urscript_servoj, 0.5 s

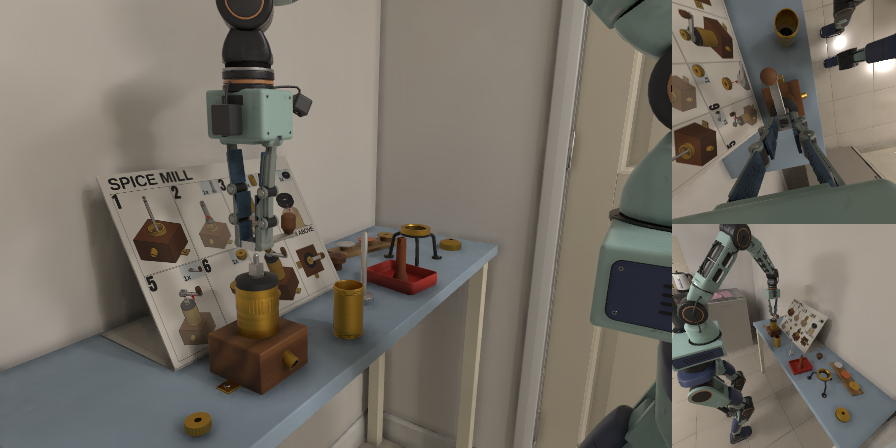R joints 3 36 35 98 -24 54 -50, 498 198 202, 0 0 -100, -100 -3 0, 23. Torso joints 393. Base. Camera 72 635 357, 54 -81 -23, -83 -56 1
servoj([0.0475, 0.6241, 0.6030, 1.7128, -0.4183, 0.9368, -0.8774])
rq_move(212)
set_torso([0.393])
set_base([0.000, 0.000, 0.0000])

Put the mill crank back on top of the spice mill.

servoj([0.0378, 0.6297, 0.5897, 1.7270, -0.4315, 0.9154, -0.8572])
rq_move(229)
set_base([0.000, 0.000, -0.0001])
